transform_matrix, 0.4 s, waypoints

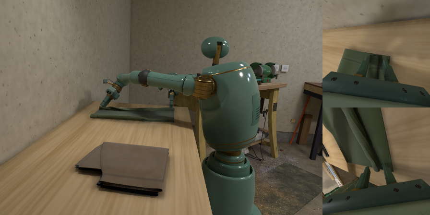R 430 0 839, -31 53 -79, 40 -68 -61, 36. L 749 312 837, 20 64 -74, 43 -74 -51, 36. Base. Camera -293 1326 1231, 50 -83 -27, -85 -53 6
right matrix: 0.863 0.397 -0.313 0.430 0.505 -0.682 0.529 0.000 -0.003 -0.615 -0.789 0.839; gripper: 0.036
left matrix: 0.878 0.434 0.204 0.749 0.218 -0.739 0.637 0.312 0.427 -0.515 -0.743 0.837; gripper: 0.036
base: 0.000 0.000 0.000

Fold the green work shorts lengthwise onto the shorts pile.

right matrix: 0.863 0.397 -0.313 0.447 0.505 -0.682 0.529 -0.027 -0.004 -0.614 -0.789 0.851
left matrix: 0.878 0.433 0.206 0.766 0.215 -0.740 0.638 0.283 0.428 -0.515 -0.742 0.849
